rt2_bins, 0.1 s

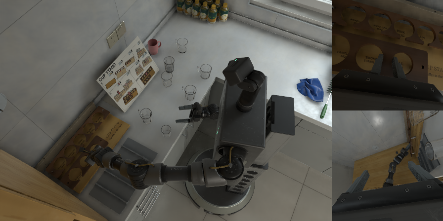R 343 -83 196, 90 39 20, 12 21 -97, 110. L 816 207 75, 59 -22 -78, -33 -94 1, 27. Base. Camera 213 586 1468, 14 -47 -87, -98 -21 -5

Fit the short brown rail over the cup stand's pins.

0 128 128 128 128 128 128 0 127 128 126 128 128 128 255 128 128 128
